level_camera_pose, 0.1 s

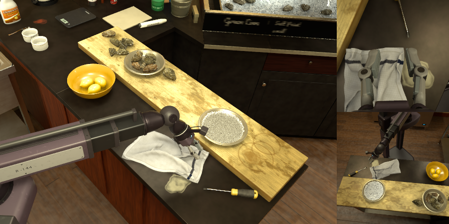R 176 965 721, 61 76 -22, -34 0 -94, 32. Camera 1093, 5 72 69, 100 -6 0
R544741430561576478466500406032

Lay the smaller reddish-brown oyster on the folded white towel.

R540741440561577481470501405032
